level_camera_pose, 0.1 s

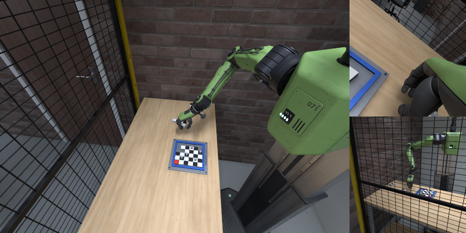R 64 737 704, 4 100 0, -99 4 9, 22, tips 15 28 124, 24 65 126, 6 65 125, -10 40 66. Base. Camera 803, 0 67 74, 100 0 0
R516684426504600500401504509022t500500500i500500500m500500500r500500500 B500500500

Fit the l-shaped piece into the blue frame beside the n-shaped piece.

R513684439505600501403505524022
